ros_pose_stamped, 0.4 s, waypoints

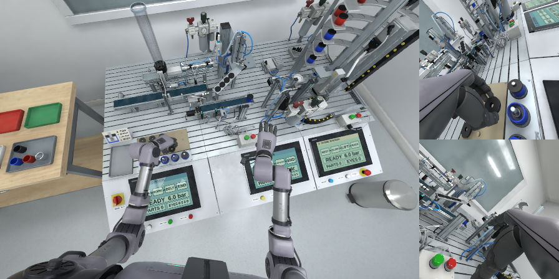R 523 -217 210, 56 -21 -80, 82 -2 57, 96, tips 15 -12 123, 26 105 124, 5 106 125, -16 106 122, -40 102 103. L 447 253 79, 2 -1 -100, -81 58 -2, 31, tips 15 -24 124, 23 -70 125, 5 -70 125, -12 -42 56, -28 -39 52. Base. Camera 215 6 886, 36 4 -93, 11 -99 0
right_pose: {position: {x: 0.5229, y: -0.2169, z: 0.2102}, orientation: {x: 0.699, y: 0.643, z: 0.142, w: 0.280}}
right_gripper: {position: 0.0960}
right_thumb: {thumb_x: 0.0150, thumb_y: -0.0120, thumb_z: 0.1231}
right_index: {index_x: 0.0259, index_y: 0.1054, index_z: 0.1244}
right_middle: {middle_x: 0.0050, middle_y: 0.1062, middle_z: 0.1253}
right_ring: {ring_x: -0.0161, ring_y: 0.1062, ring_z: 0.1217}
right_little: {little_x: -0.0397, little_y: 0.1020, little_z: 0.1032}
left_pose: {position: {x: 0.4472, y: 0.2534, z: 0.0790}, orientation: {x: -0.458, y: 0.889, z: -0.009, w: 0.008}}
left_gripper: {position: 0.0310}
left_thumb: {thumb_x: 0.0149, thumb_y: -0.0240, thumb_z: 0.1242}
left_index: {index_x: 0.0226, index_y: -0.0705, index_z: 0.1253}
left_middle: {middle_x: 0.0050, middle_y: -0.0697, middle_z: 0.1247}
left_ring: {ring_x: -0.0116, ring_y: -0.0415, ring_z: 0.0563}
left_little: {little_x: -0.0276, little_y: -0.0393, little_z: 0.0518}
base: {forward: 0.0000, left: 0.0000, turn_left: 0.000}

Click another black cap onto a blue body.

right_pose: {position: {x: 0.5233, y: -0.2167, z: 0.2105}, orientation: {x: 0.699, y: 0.643, z: 0.142, w: 0.281}}
left_pose: {position: {x: 0.4118, y: 0.2403, z: 0.0771}, orientation: {x: -0.457, y: 0.889, z: -0.011, w: 0.006}}
left_gripper: {position: 0.0164}
left_thumb: {thumb_x: 0.0161, thumb_y: -0.0377, thumb_z: 0.1212}
left_index: {index_x: 0.0216, index_y: -0.0621, index_z: 0.1234}
left_middle: {middle_x: 0.0050, middle_y: -0.0636, middle_z: 0.1230}
left_ring: {ring_x: -0.0116, ring_y: -0.0435, ring_z: 0.0553}
left_little: {little_x: -0.0275, little_y: -0.0402, little_z: 0.0508}
base: {forward: -0.0001, left: 0.0002, turn_left: 0.000}
